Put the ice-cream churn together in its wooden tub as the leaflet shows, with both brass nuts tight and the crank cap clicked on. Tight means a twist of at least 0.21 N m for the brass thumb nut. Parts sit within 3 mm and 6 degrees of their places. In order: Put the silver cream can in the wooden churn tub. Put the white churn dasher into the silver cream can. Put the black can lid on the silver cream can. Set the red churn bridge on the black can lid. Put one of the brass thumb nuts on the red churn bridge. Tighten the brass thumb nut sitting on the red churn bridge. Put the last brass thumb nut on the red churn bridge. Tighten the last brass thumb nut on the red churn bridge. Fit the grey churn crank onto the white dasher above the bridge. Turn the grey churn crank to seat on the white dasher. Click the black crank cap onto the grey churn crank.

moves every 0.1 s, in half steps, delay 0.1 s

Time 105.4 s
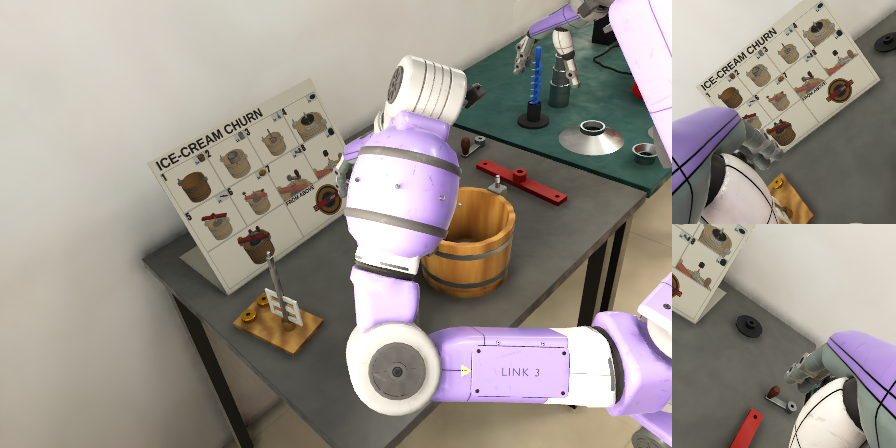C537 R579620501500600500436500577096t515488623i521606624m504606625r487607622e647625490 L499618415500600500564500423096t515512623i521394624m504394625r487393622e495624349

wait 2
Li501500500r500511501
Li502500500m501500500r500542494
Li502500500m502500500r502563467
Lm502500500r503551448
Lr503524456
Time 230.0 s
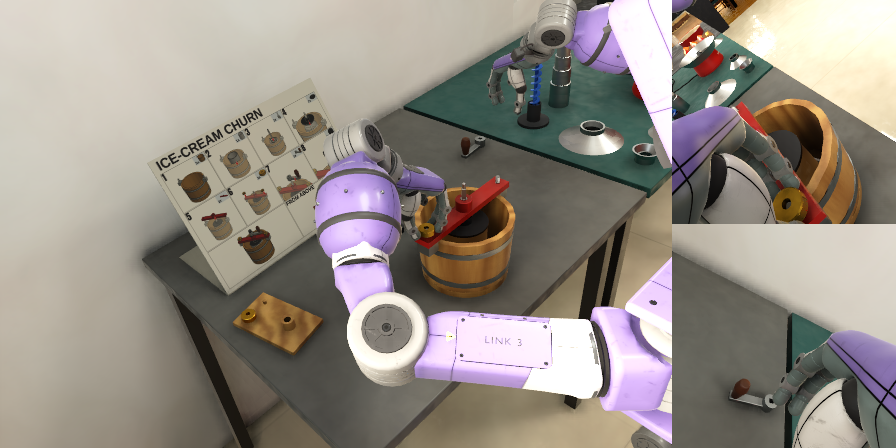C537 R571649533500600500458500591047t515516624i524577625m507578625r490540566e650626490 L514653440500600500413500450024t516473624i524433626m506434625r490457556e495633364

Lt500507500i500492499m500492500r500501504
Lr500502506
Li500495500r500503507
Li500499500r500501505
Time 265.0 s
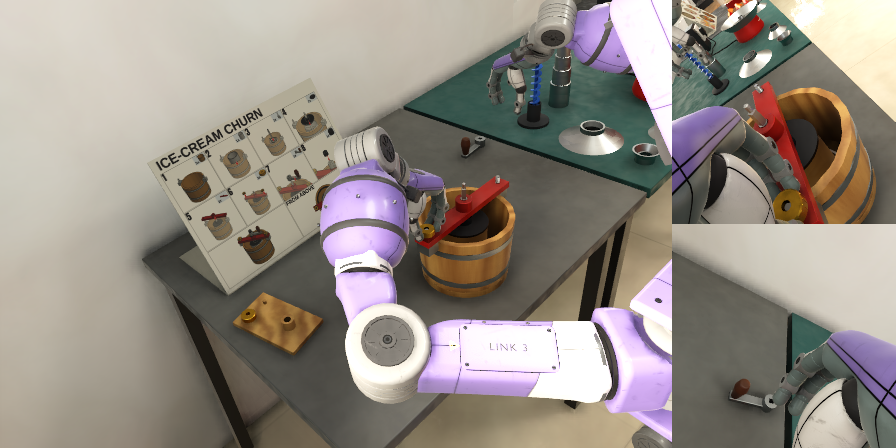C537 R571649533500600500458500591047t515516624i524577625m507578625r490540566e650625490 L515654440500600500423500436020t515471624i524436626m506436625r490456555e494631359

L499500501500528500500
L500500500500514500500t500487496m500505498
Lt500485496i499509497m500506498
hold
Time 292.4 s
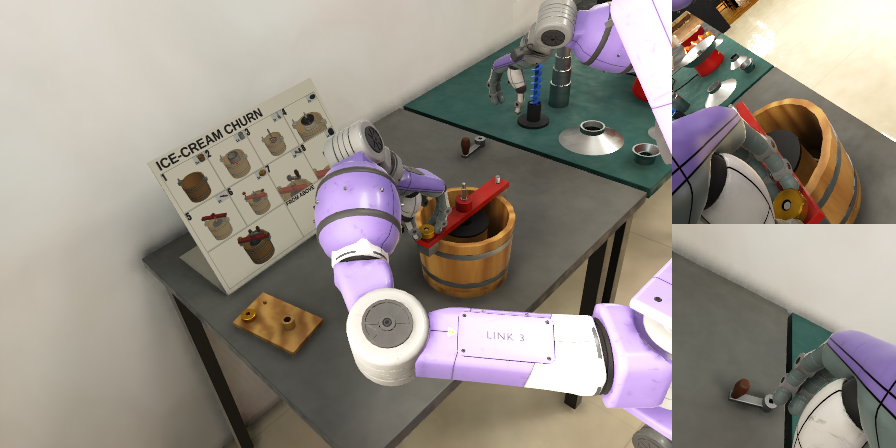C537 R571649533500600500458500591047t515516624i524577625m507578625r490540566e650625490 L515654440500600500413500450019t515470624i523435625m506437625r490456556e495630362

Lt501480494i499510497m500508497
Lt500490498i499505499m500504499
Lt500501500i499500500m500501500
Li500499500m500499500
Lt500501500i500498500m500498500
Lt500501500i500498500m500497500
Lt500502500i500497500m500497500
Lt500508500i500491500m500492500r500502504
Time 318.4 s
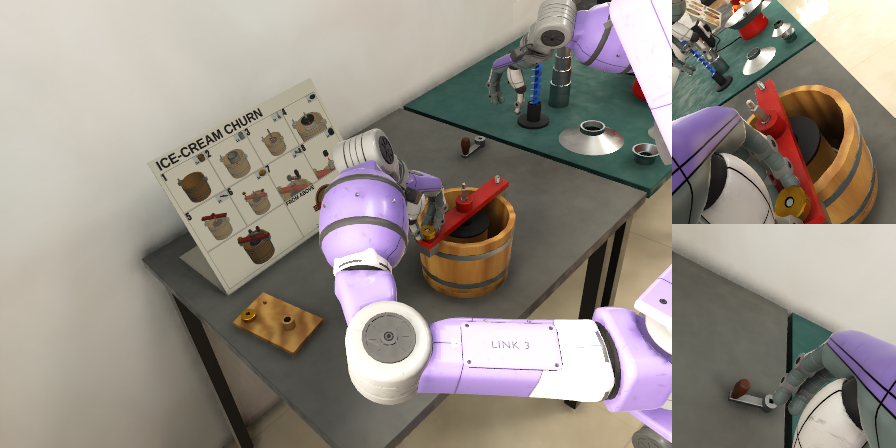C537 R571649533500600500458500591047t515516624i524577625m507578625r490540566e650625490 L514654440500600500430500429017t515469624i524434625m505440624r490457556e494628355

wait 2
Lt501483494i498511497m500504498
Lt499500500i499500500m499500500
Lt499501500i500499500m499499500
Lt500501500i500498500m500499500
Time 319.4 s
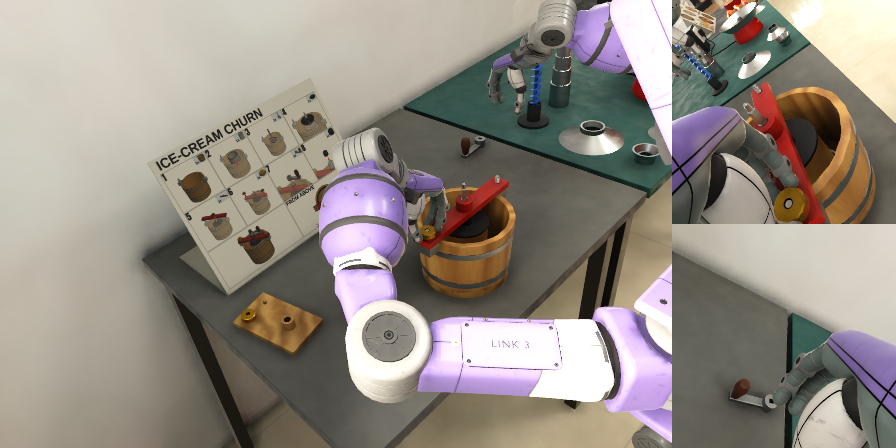C537 R571649533500600500458500591047t515516624i524577625m507578625r490540566e650625490 L515654439500600500428500430033t515477624i524427625m505431624r490458558e494628355

Lt500509500i500487500r500501505
Lt500504500i499491499m501495500r500501505
Li499500500r500501504
Li500505500m500502500r500501504
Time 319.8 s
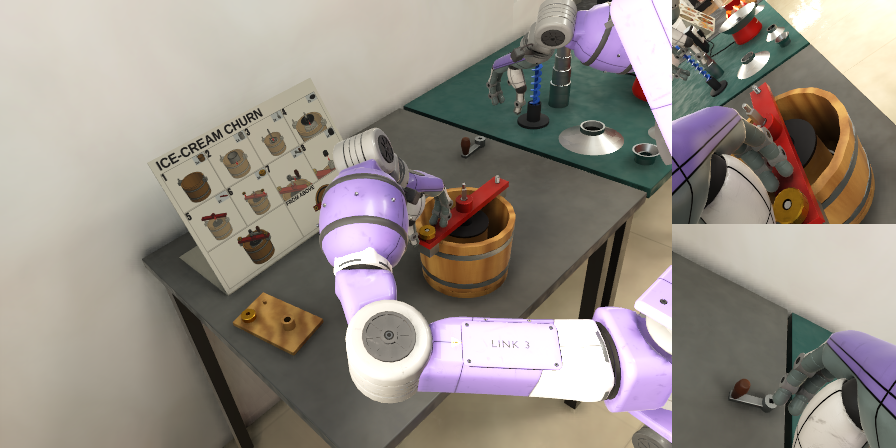C537 R571649533500600500458500591047t515516624i524577625m507578625r490540566e650625490 L515654439500600500428500430048t515483624i523417625m506423625r490459564e494628355

Li500507500
hold
Li500503500
hold
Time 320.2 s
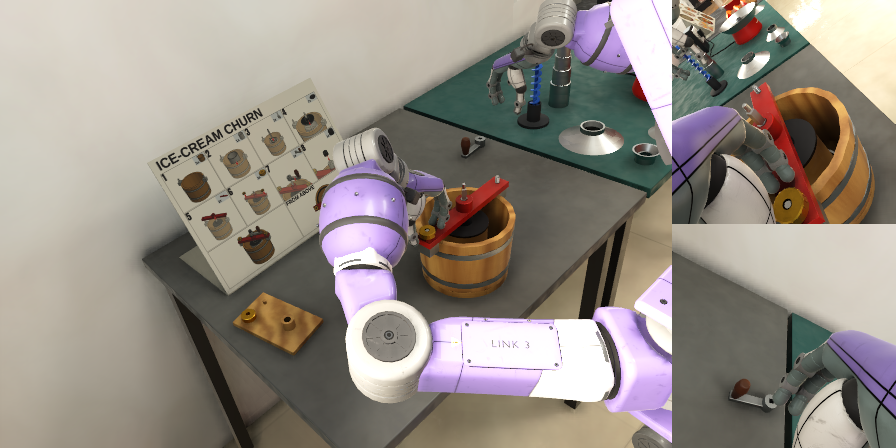C537 R571649533500600500458500591047t515516624i524577625m507578625r490540566e650625490 L515654439500600500428500430044t515483624i523424625m506424625r490460566e494628355

hold
L501484499500496500500
L498468496500488500500
L484462496500478500500
L469470496500470500500
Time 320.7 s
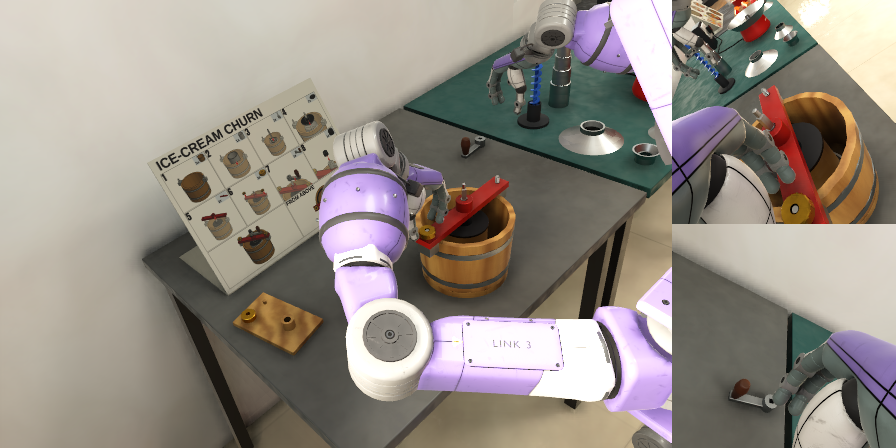C537 R571649533500600500458500591047t515516624i524577625m507578625r490540566e650625490 L513649439500600500435500424044t515483624i524424625m506424625r490460566e494626354

L455482496500464500500
L445496495500464500500
L442504496500464500500
L440506497499464501500
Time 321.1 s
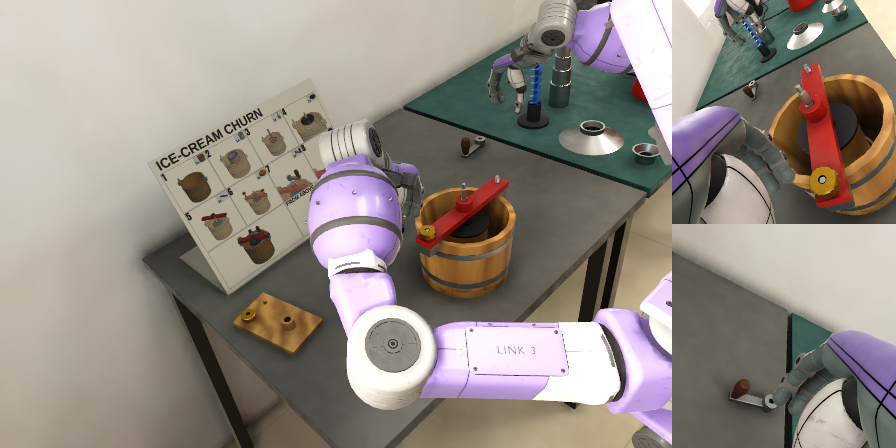C537 R571649533500600500458500591047t515516624i524577625m507578625r490540566e650625490 L501647438501600500460500409044t515483624i524424625m506424625r490460566e495625349

L440504497499466501500e501494482
L440504497501466501500e501496484
L439504496501464501500e502498486
L438504497500464500500e501498490
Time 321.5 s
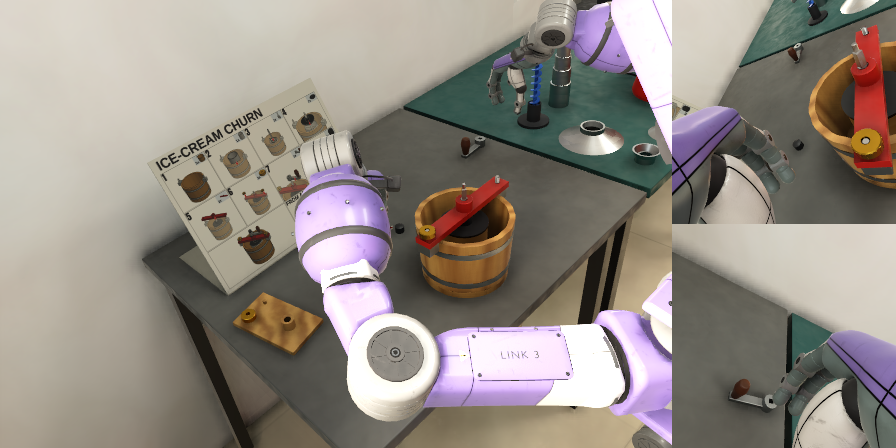C537 R571649533500600500458500591047t515516624i524577625m507578625r490540566e650625490 L490648437500600500481500402044t515483624i524424625m506424625r490460566e495625346

L438504497500466500500
L439506496501466501500
L440508494499466501500
L440506494499466501500
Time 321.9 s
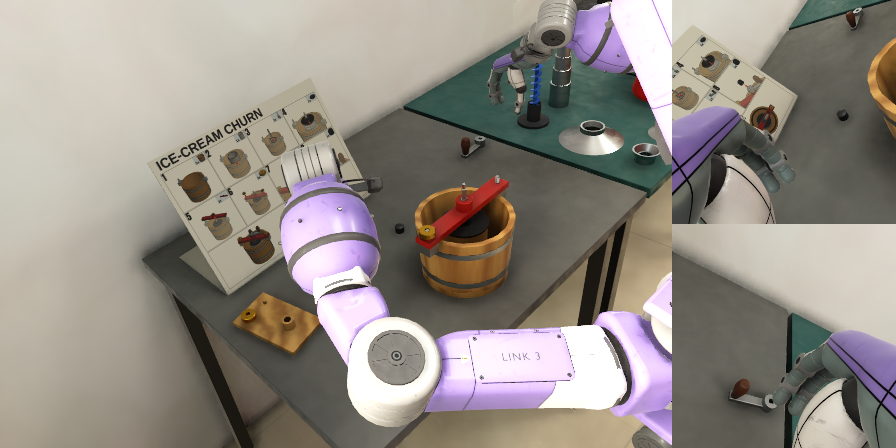C537 R571649533500600500458500591047t515516624i524577625m507578625r490540566e650625490 L476649436501600500507500400044t515483624i524424625m506424625r490460566e495624345

L440504497501464501500
L440504497501464501500
L439508496500466500500
L436510496499466501500
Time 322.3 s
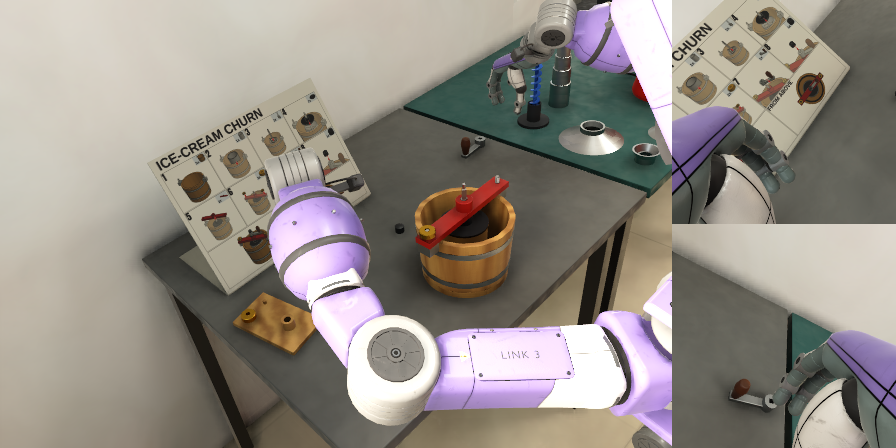C537 R571649533500600500458500591047t515516624i524577625m507578625r490540566e650625490 L462650435501600500535500406044t515483624i524424625m506424625r490460566e495624346

Re500498500 L436520496499466501500e501496511
L436530496500464503500
L436540496501466501500
L435550497500470500500
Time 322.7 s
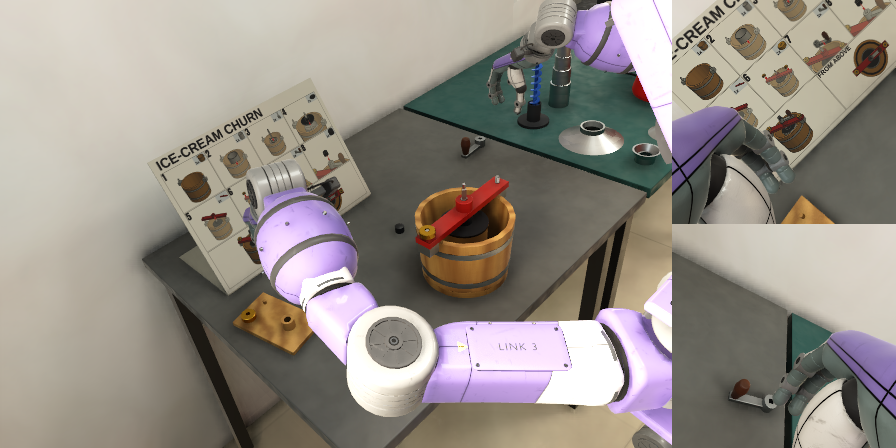C537 R571649533500600500458500591047t515516624i524577625m507578625r490540566e650624490 L450656435501600500555500417044t515483624i524424625m506424625r490460566e495625349

L438556500499472501500
L442560501500474503500
L442560498501474501500
L443556497501474501500
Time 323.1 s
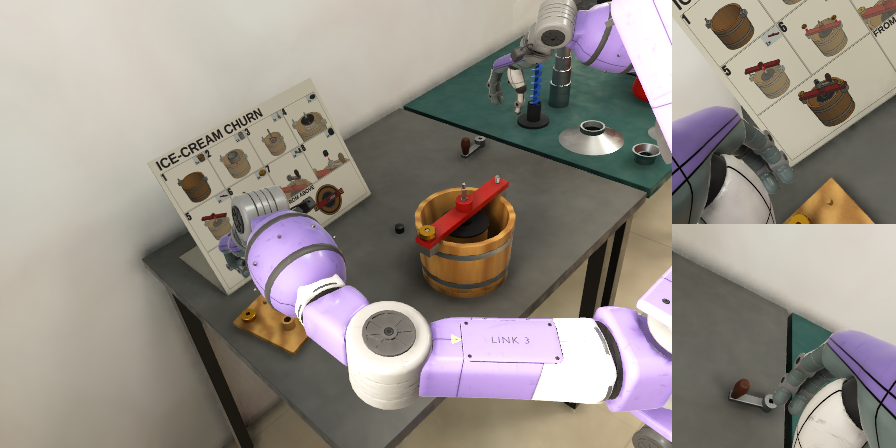C537 R571649533500600500458500591047t515516624i524577625m507578625r490540566e650624490 L437668435501600500571500429044t515483624i524424625m506424625r490460566e494629355

L455544496499478501500
L469532499499486501500
L484516499501492501500
L494506500
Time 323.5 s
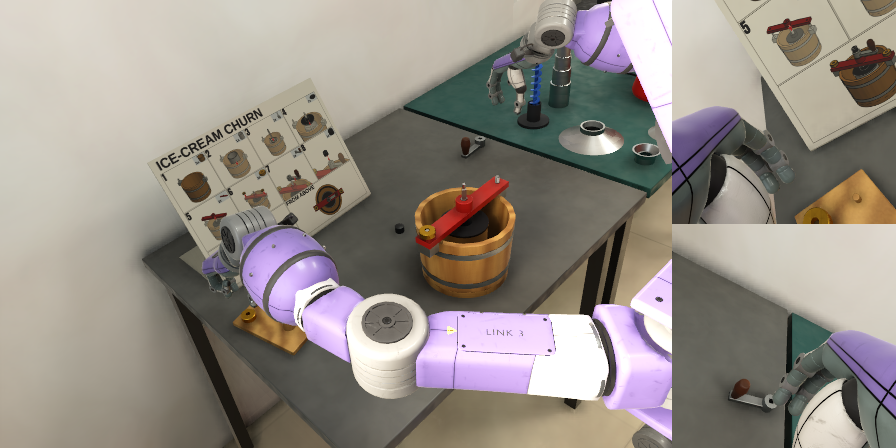C537 R571649533500600500458500591047t515516624i524577625m507578625r490540566e650624490 L429676434500600500579500438044t515483624i524424625m506424625r490460566e495632360

hold
hold
L501506501
L501512501
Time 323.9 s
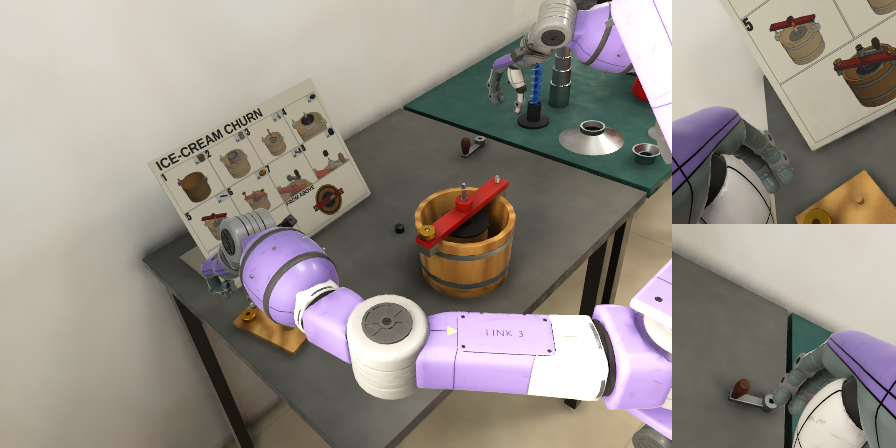C537 R571649533500600500458500591047t515516624i524577625m507578625r490540566e650624490 L429676434500600500579500439044t515483624i524424625m506424625r490460566e495632360

L501520501
L501524499e498502496
L503528500
L501528501
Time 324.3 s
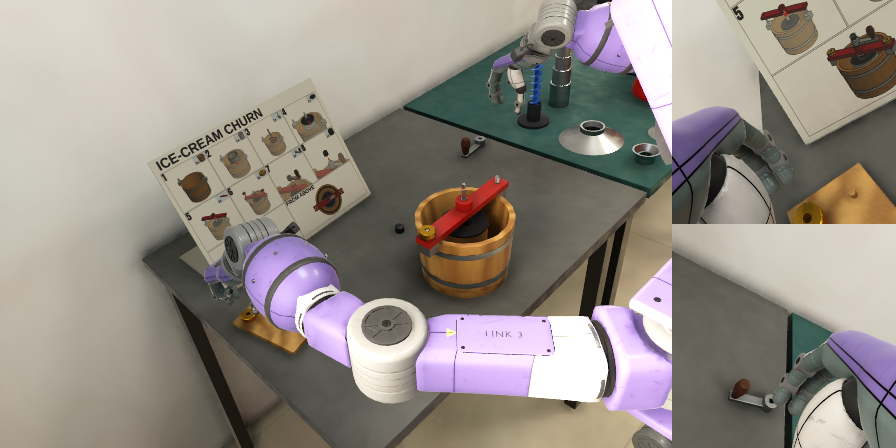C537 R571649533500600500458500591047t515516624i524577625m507578625r490540566e650625490 L430681434500600500579500439044t515483624i524424625m506424625r490460566e494633360

L500530503
L501528501
L501524501
L501516501
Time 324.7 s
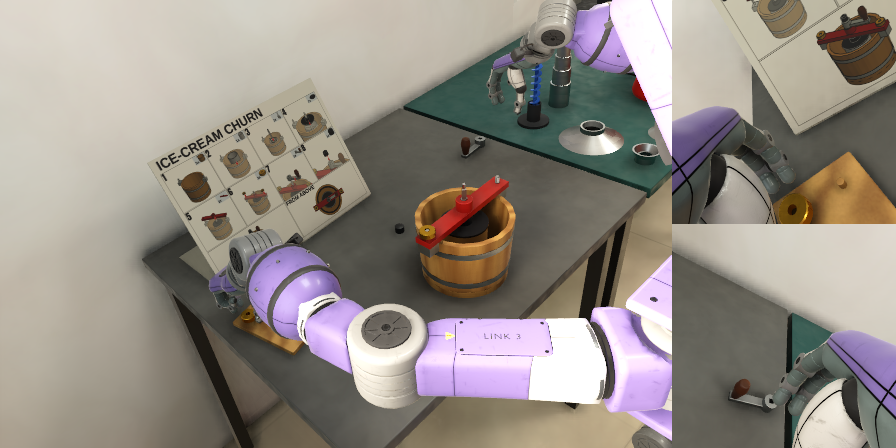C537 R571649533500600500458500591047t515516624i524577625m507578625r490540566e650625490 L430686434500600500579500438044t515483624i524424625m506424625r490460566e494636360

L501510501
hold
L500500500
hold
Lt500498500i500502500m500502500
Lt500492500i500508500m500508500
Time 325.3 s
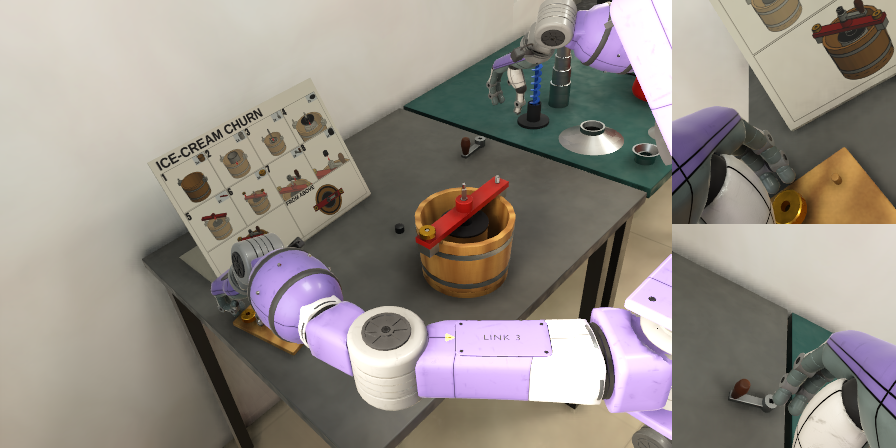C537 R571649533500600500458500591047t515516624i524577625m507578625r490540566e650625490 L430688435500600500579500438042t515482624i524425625m506425625r490460566e494636360

Lt500488500i500511500m500511500
Lt500489500i500511500m500510500
Lt501496499i500502499m500502499
Lt502484495i499507498m500507497r500500498
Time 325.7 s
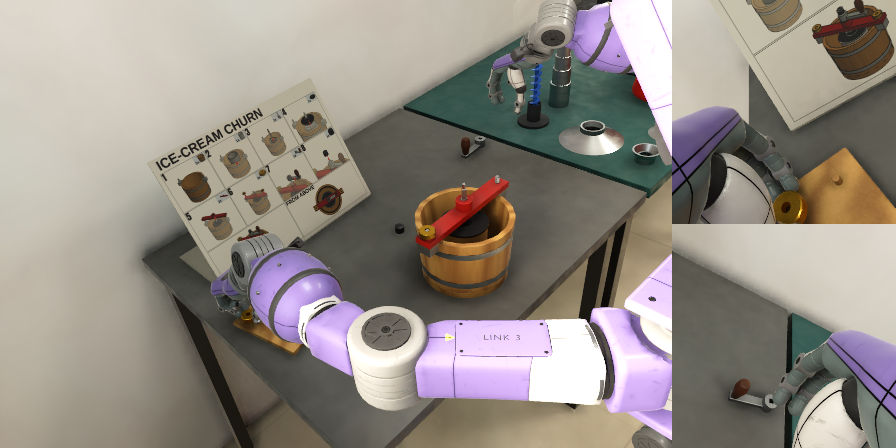C537 R571649533500600500458500591047t515516624i524577625m507578625r490540566e650625490 L430688435500600500579500438023t515473624i524435625m506434625r490460566e494636360

Lt504469487i498514495m499514493r500500497
Lt504462482i497520493m499518492
Lm499518492r500500497
Lt503464483i497522492m500520491r500500497
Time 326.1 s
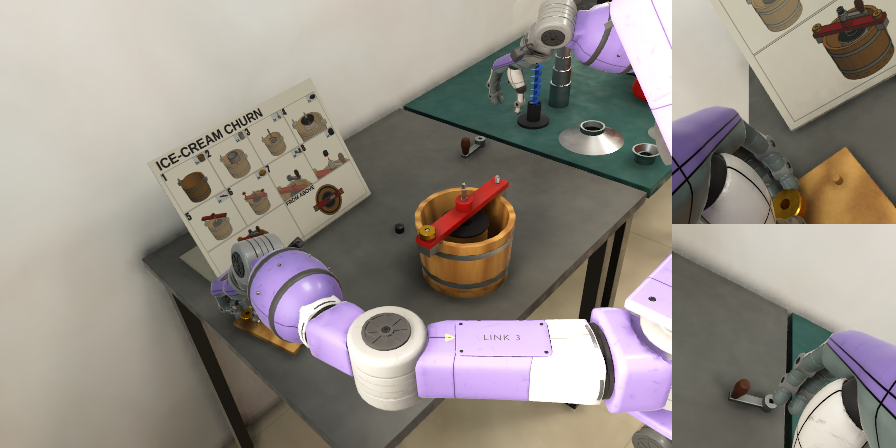C537 R571649533500600500458500591047t515516624i524577625m507578625r490540566e650625490 L430688435500600500579500438018t516468623i523435625m505435624r490460563e494636360

Lt503466484m501519492
Lt502468486i498519493m501517493r500500497
Lt502470487i498516494m500515494
Lt501474490i497513496m499513495r500499497
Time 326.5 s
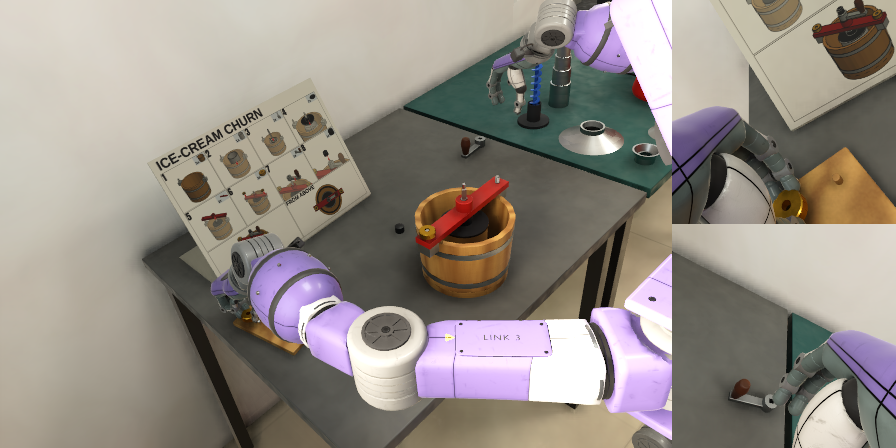C537 R571649533500600500458500591047t515516624i524577625m507578625r490540566e650625490 L430688435500600500579500438018t516470623i525436625m506436625r490460559e494636360

Lt501478492i497512496m499511495
L500498500t500482494i498510497m499510496r500499498
L500494500t500483495m500509497r500499498
L500486500t500483495i499509497
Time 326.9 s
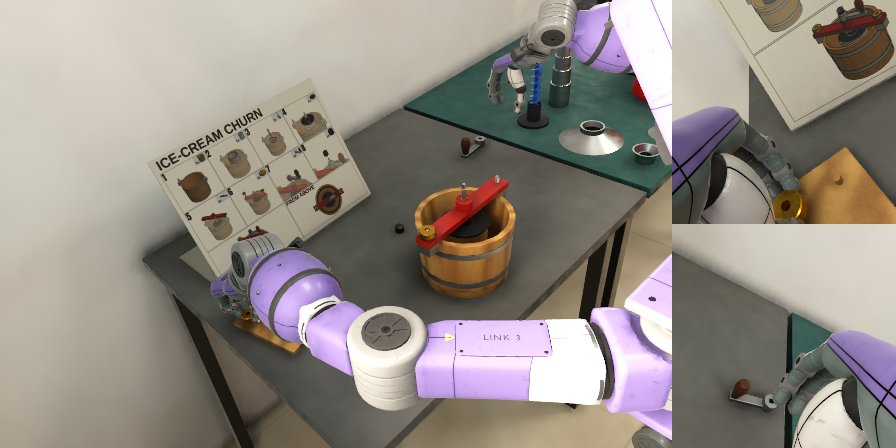C537 R571649533500600500458500591047t515516624i524577625m507578625r490540566e650625490 L430687435500600500579500438019t515470624i524436625m506436625r490458557e494636360

L500480500t501482494i498510497r500499499
L500474500i498509497m500509496
L500470500
L500470500t502480493i498510497m499510496
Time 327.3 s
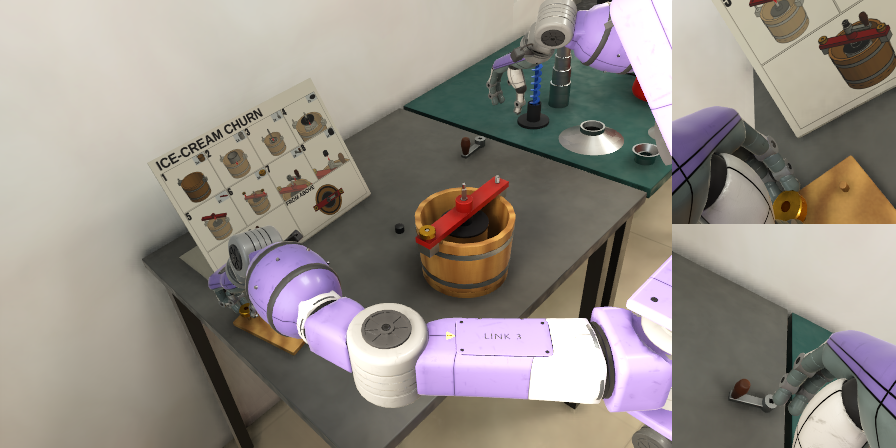C537 R571649533500600500458500591047t515516624i524577625m507578625r490540566e650625490 L430682435500600500579500439020t515471624i524436625m506436625r490457556e494634360

L501478499t502478493i498511497m499511496
L501486499t502477492
L500492500i498512496m500511495
Lt501479492
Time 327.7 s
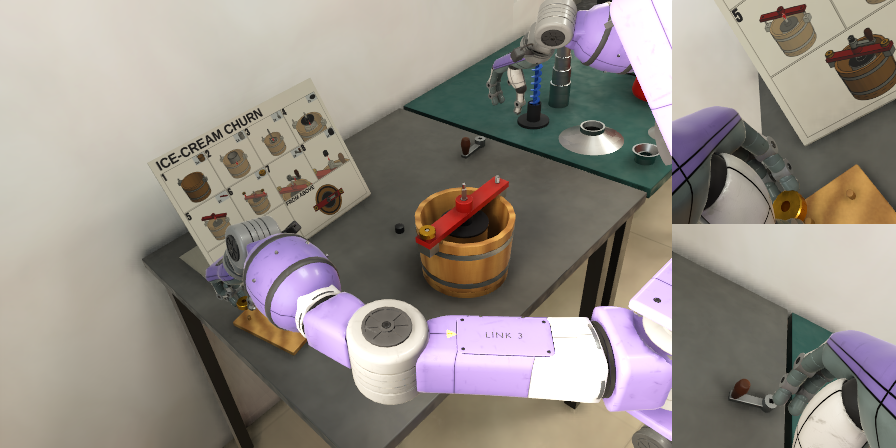C537 R571649533500600500458500591047t515516624i524577625m507578625r490540566e650625490 L430679434500600500579500438019t515470624i524436625m505436625r490457556e494633360

Lt501480493i498511496
Lm500510496
L501498501
L510490504t501478492
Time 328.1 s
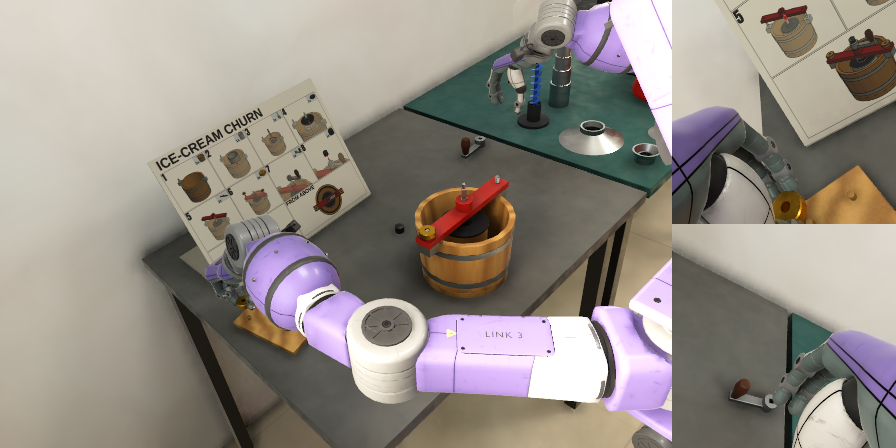C537 R571649533500600500458500591047t515516624i524577625m507578625r490540566e650625490 L430678435500600500579500439019t515471624i523436625m505436624r490457556e494633360

L523478507
L536462511
L546452512e499470486
L549444515
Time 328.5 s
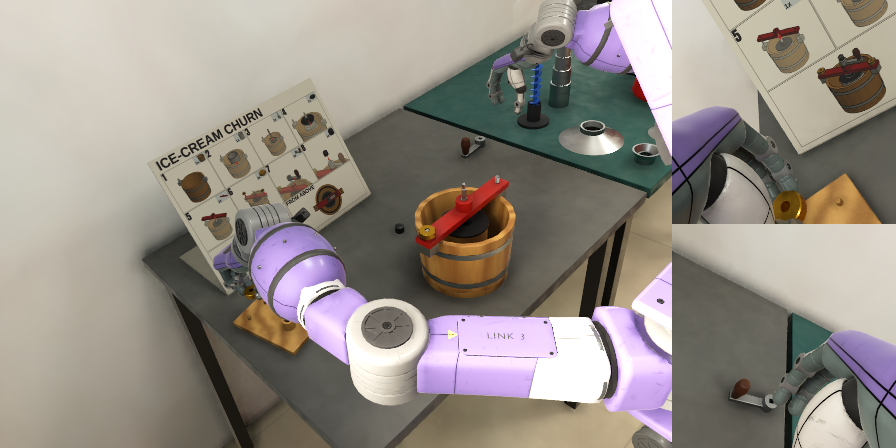C537 R571649533500600500458500591047t515516624i524577625m507578625r490540566e650625490 L437671437500600500579500439019t515470623i523436625m505436625r490457556e494629357

L549444515
L549446515499500499500
L549444515
L552444517
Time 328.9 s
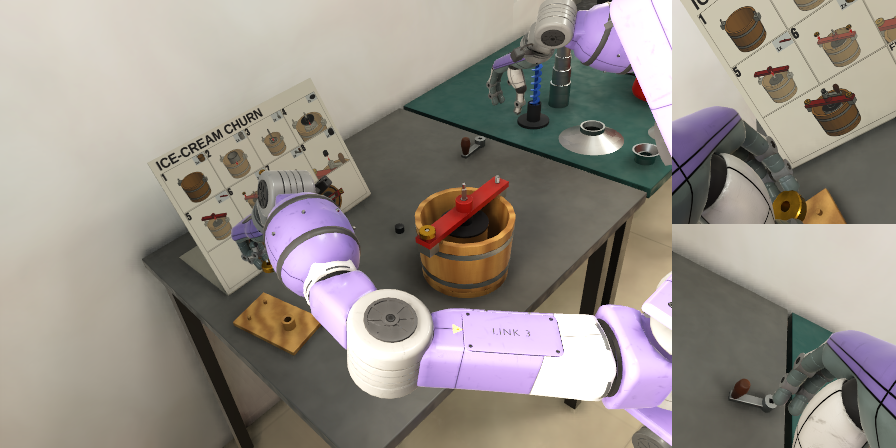C537 R571649533500600500458500591047t515516624i524577625m507578625r490540566e650625490 L448659440500600500579500439019t515470623i523436625m505436625r490457556e495624356

L553442519
L553442519
L553444519
L555448517e509466511
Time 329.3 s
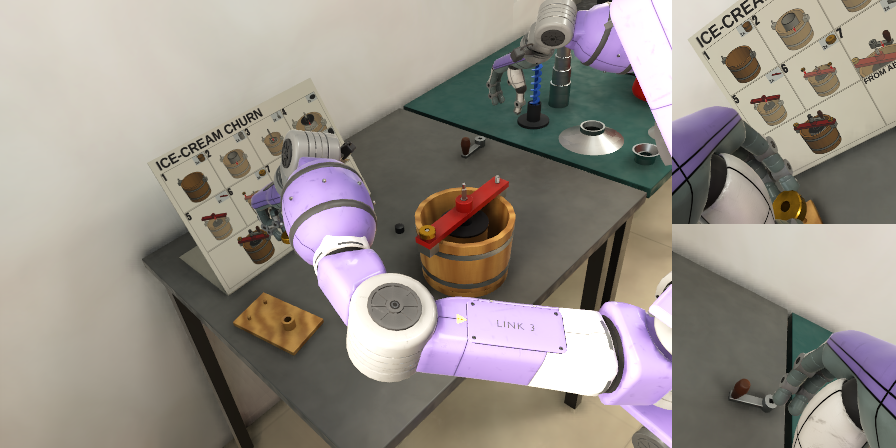C537 R571649533500600500458500591047t515516624i524577625m507578625r490540566e650625490 L459647444500600500579500439019t515470623i523436625m505436625r490457556e496619358

L558454520e509468514
L561464523
L562472527
L565482530
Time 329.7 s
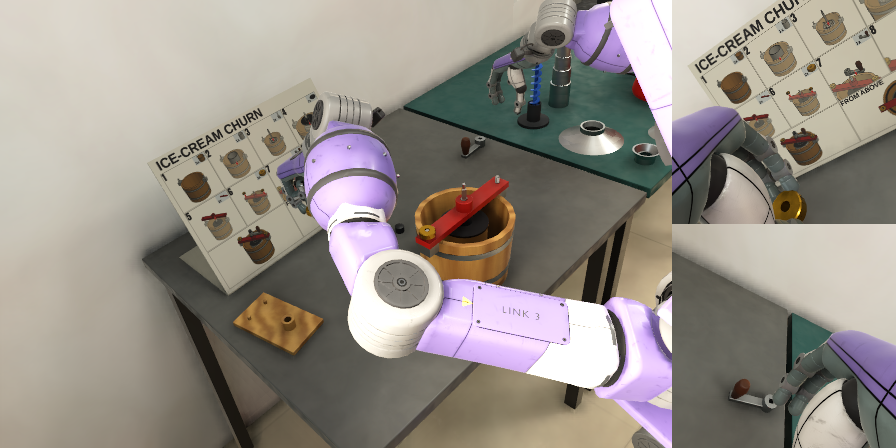C537 R571649533500600500458500591047t515516624i524577625m507578625r490540566e650625490 L472639448500600500579500439019t515470623i523436625m505436625r490457556e498613361

L568488532
L570494534500498500500
L572498533e513480533
L572498533
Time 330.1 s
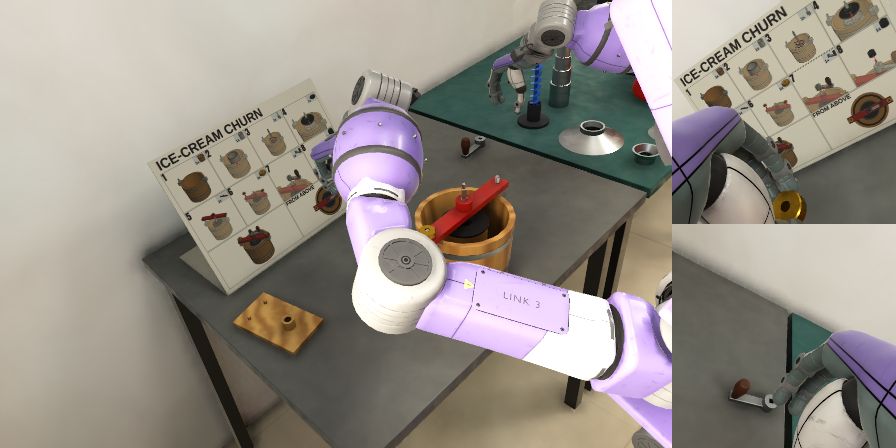C537 R571649533500600500458500591047t515516624i524577625m507578625r490540566e650625490 L487638455500600500580500439019t515470623i523436625m505436625r490457556e500610368

L570496534
L567498534
L568498535
L570498534
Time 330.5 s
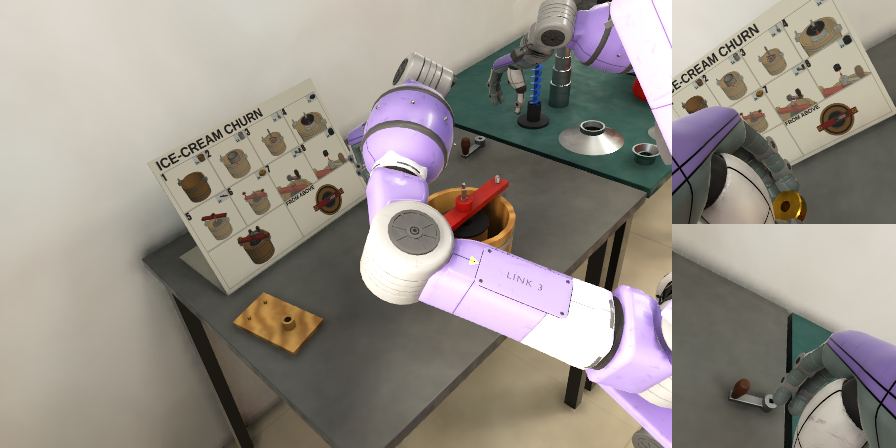C537 R571649533500600500458500591047t515516624i524577625m507578625r490540566e650625490 L504637464500600500580500439019t515470623i523436625m505436625r490457556e503608376

L571500532500498500500e526480543
L568500529
L568498532
L567496531
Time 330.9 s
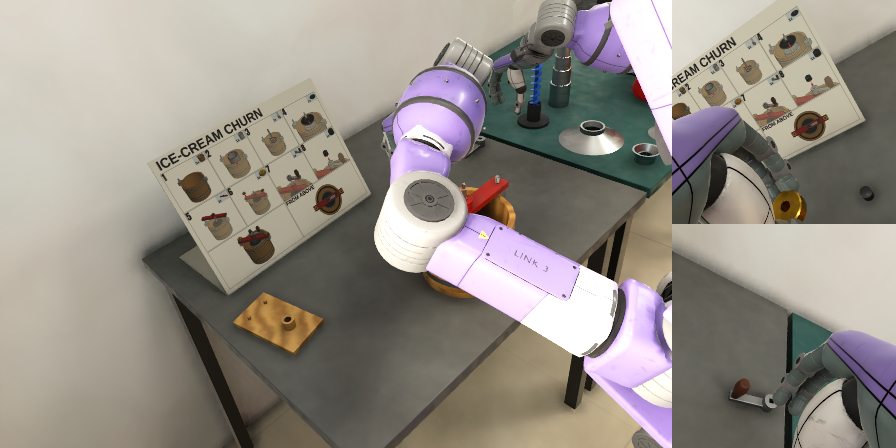C537 R571649533500600500458500591047t515516624i524577625m507578625r490540566e650625490 L517637469500600500580500440019t515470623i523436625m505436625r490457556e509604385

L567496531
L569496531500498500500
L571498529
L573502521e537486537
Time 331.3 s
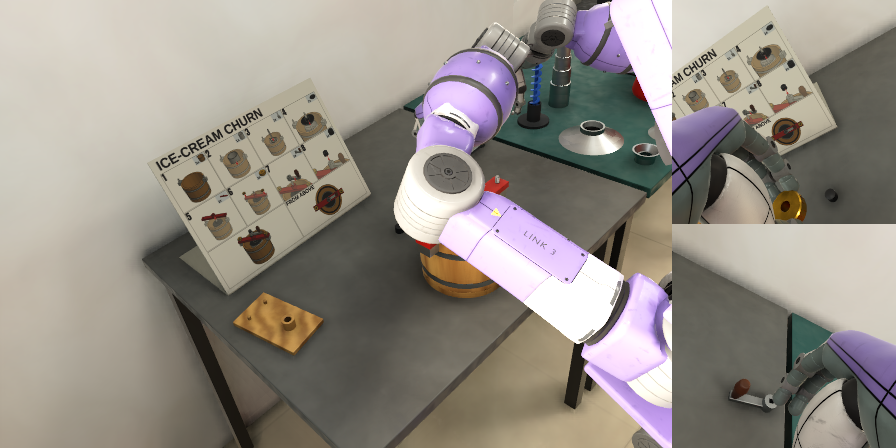C537 R571649533500600500458500591047t515516624i524577625m507578625r490540566e650625490 L531636476500600500581500441019t515470623i523436625m505436625r490457556e517603395

L575508509501498499500e533488530
L575516492e525492523
L570520480500498500500
L553518478
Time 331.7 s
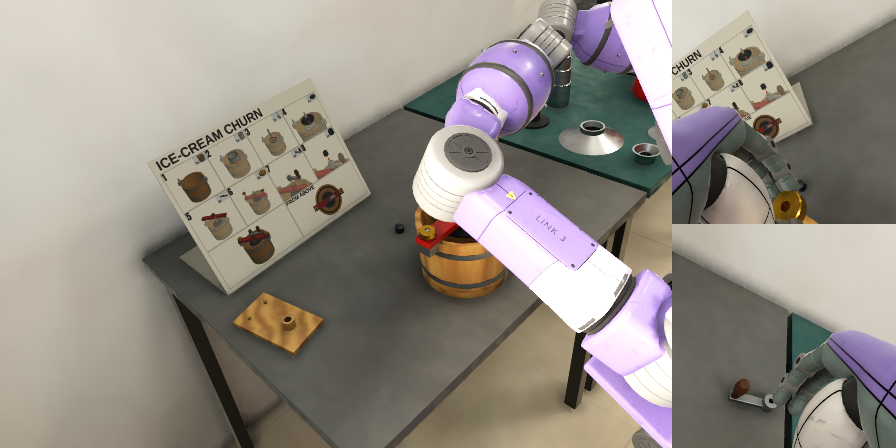C537 R571649533500600500458500591047t515516624i524577625m507578625r490540566e650625490 L547639475500600500582500442019t515470623i523436625m505436625r490457556e522601400

L536514484t500479493m500511496
L518510492
L507504498
hold
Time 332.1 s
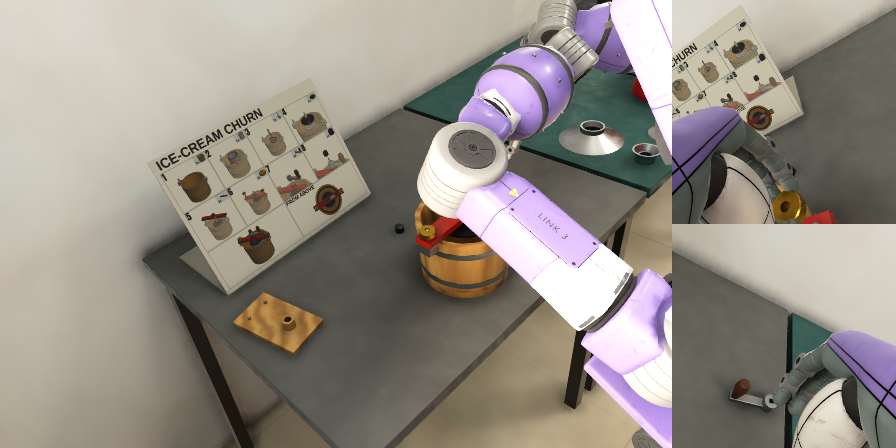C537 R571649533500600500458500591047t515516624i524577625m507578625r490540566e650625490 L552641473500600500582500442019t514470624i523436625m505436625r490457556e523601401

hold
L500504500t501480494m500510496
L501508499
L501514499
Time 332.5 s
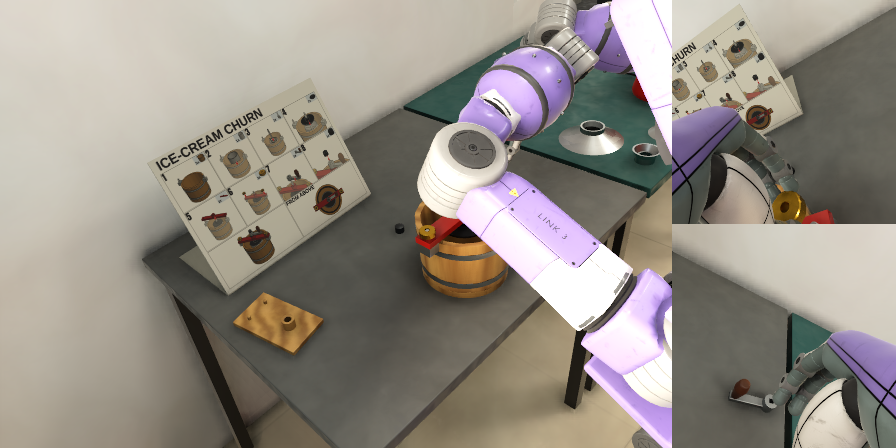C537 R571649533500600500458500591047t515516624i524577625m507578625r490540566e650625490 L552642473500600500582500442019t513471624i523436625m505436625r490457556e523601401

L501518499
L501520499
L500520500t502481493i499510497
L501520501
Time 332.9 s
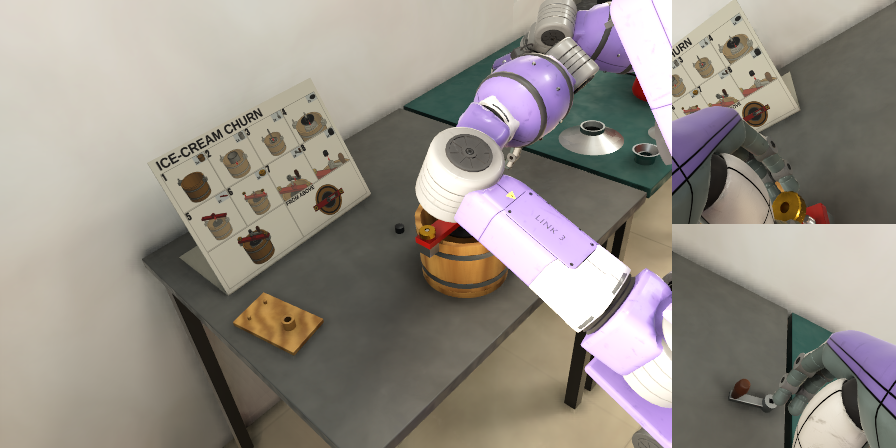C537 R571649533500600500458500591047t515516624i524577625m507578625r490540566e650625490 L552646473500600500582500442019t513471624i523436625m505436625r490457556e522603402

L503520500
L501516499t502480493m500511495
L500512500t503478493i498511497
L499506501
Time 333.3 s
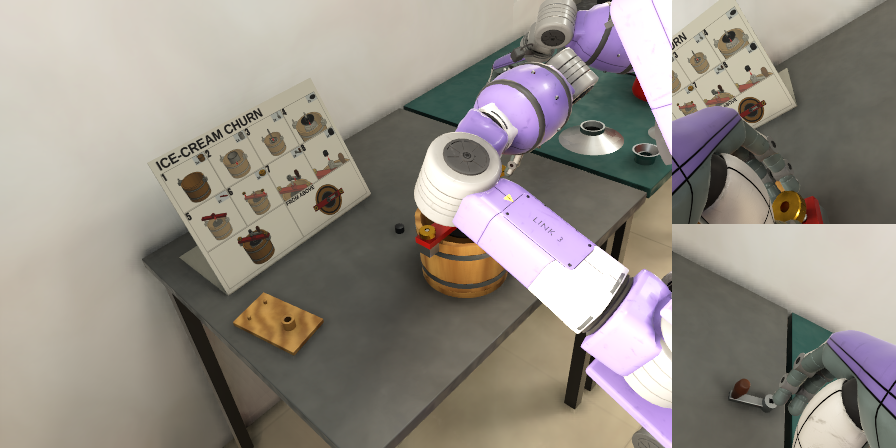C537 R571649533500600500458500591047t515516624i524577625m507578625r490540566e650625490 L553650473500600500582500442019t514471624i524436625m505436625r490457556e522605402

hold
L500500500
Lt502479493i498511496
Lt501481494m500510496
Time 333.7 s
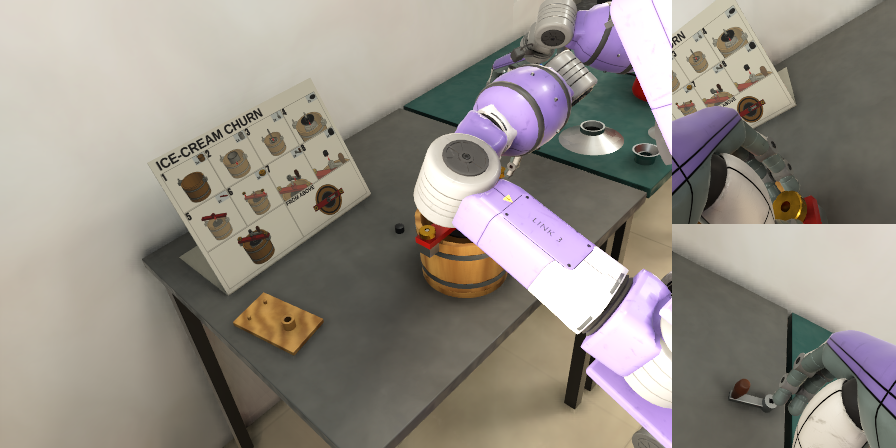C537 R571649533500600500458500591047t515516624i524577625m507578625r490540566e650625490 L553650473500600500582500442019t515471624i524436625m505436625r490457556e522605403

hold
L500502500i499510497
L500504500
L500506500
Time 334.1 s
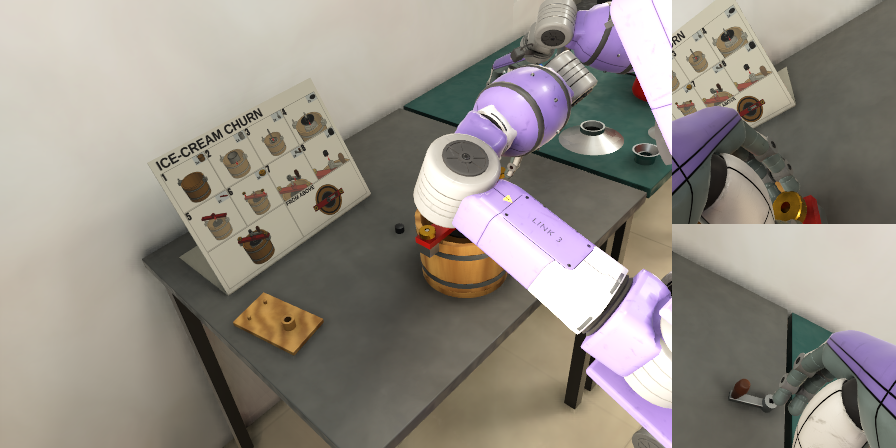C537 R571649533500600500458500591047t515516624i524577625m507578625r490540566e650625490 L553651473500600500582500442019t514471624i524437625m505436625r490457556e521606403

L500506500e501496499
L500508500
L501510499
L500508497
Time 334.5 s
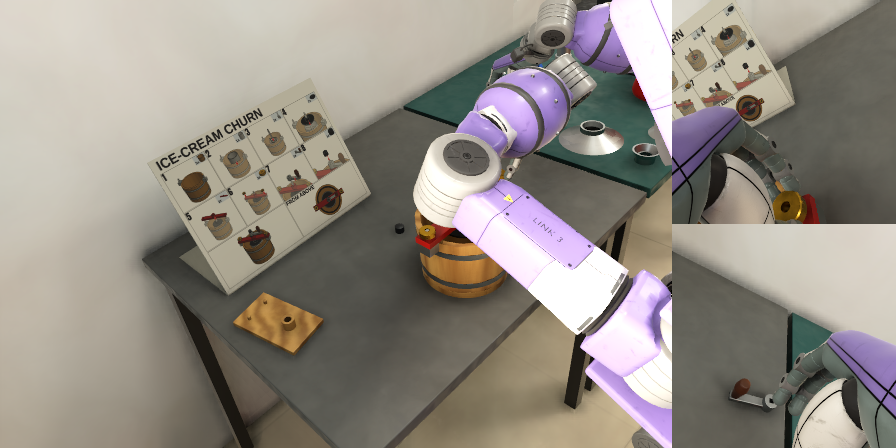C537 R571649533500600500458500591047t515516624i524577625m507578625r490540566e650625490 L552652473500600500582500442019t514470624i524436625m505436625r490457556e521606402

L501506499
L501504499
hold
hold
L500506500
L500508500
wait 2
L500506500499506499500
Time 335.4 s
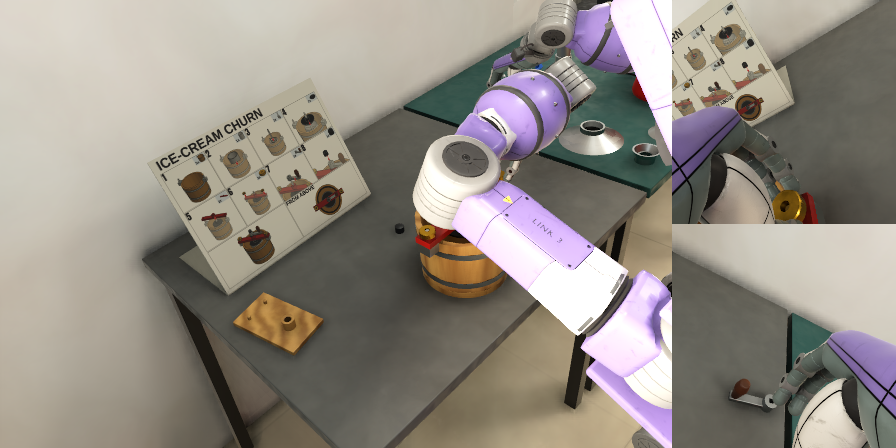C537 R571649533500600500458500591047t515516624i524577625m507578625r490540566e650625490 L552653473500600501582500442019t514471624i524437625m505436624r490457556e521606403

L500506500499516499500
L499508499500526500500
L499508499500534500500
L500506500500538500500
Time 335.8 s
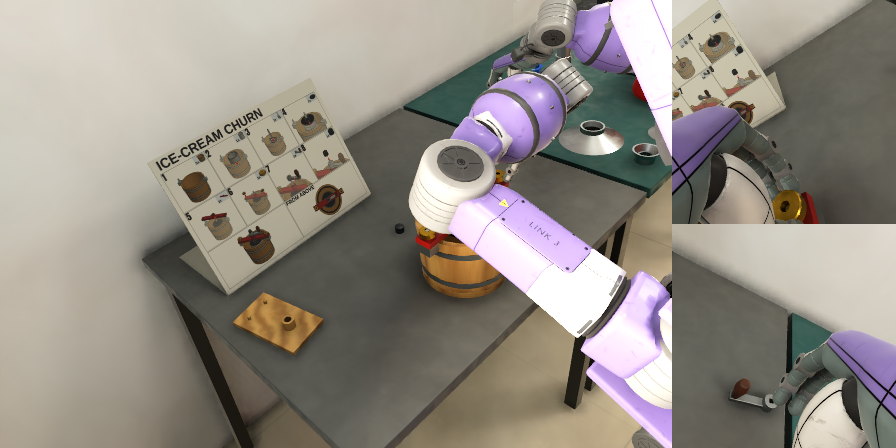C537 R571649533500600500458500591047t515516624i524577625m507578625r490540566e650625490 L552653473500600501573501432019t515471624i524437625m505436624r490457556e518607400

L500506500497538500500t502480493i497511496m501509496
L500506500497538500500e476508476
L500506500500536500500
L500506500500538500500t502477492m500510496
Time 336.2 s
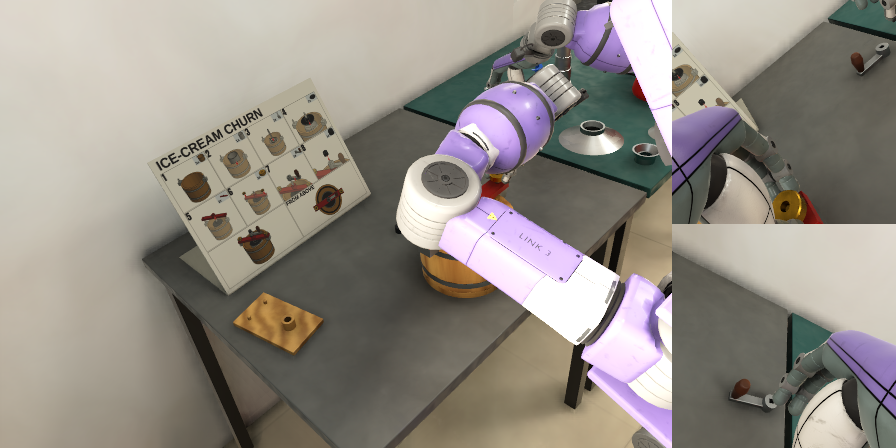C537 R571649533500600500458500591047t515516624i524577625m507578625r490540566e650625490 L552653473500600500549500413019t515471624i523436625m507436624r490457556e513609395

L500506500500538500500t502475491i499513496m499511496
L500506500499538499500t502474491
L500506500499538499500
L500506500500536500500t502475491
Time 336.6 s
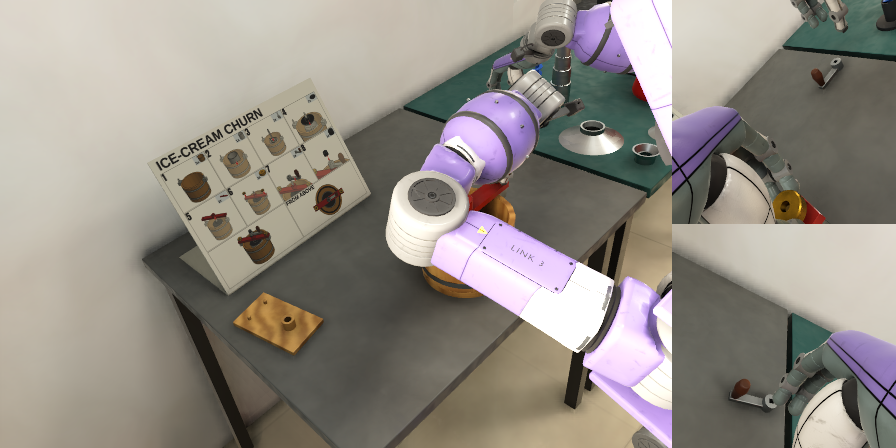C537 R571649533500600500458500591047t515516624i524577625m507578625r490540566e650625490 L552653473500600500527500404019t515471624i524437625m506436624r490457556e509613391

L500506500500538500500t501476492
L500506500500538500500t501478492i498512496m500510496e485516484
L500508500499538499500
L500508500499538499500t501479493i498511496m500509496
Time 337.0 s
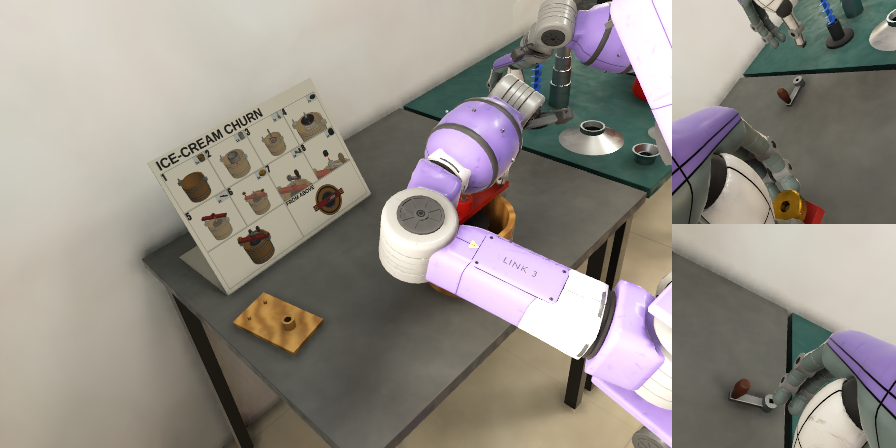C537 R571649533500600500458500591047t515516624i524577625m507578625r490540566e650624490 L552653473500600500500500400019t515471624i524437625m506436624r490457556e506616389

L501508501500538500500t501480494i498510497m500509497
L501506501500536500500
L500506500500538500500
L500506500499538499500
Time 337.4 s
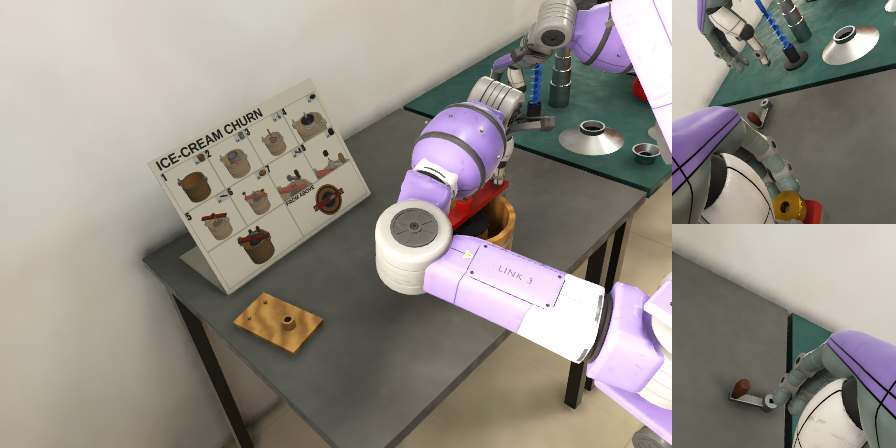C537 R571649533500600500458500591047t515516624i524577625m507578625r490540566e650625490 L552653473500600500474500404019t515471624i524437625m506437624r490457556e505620388

L500506500499538499500
L500506500500538500500
L500506500500536500500e502512507
L500506500499538501500
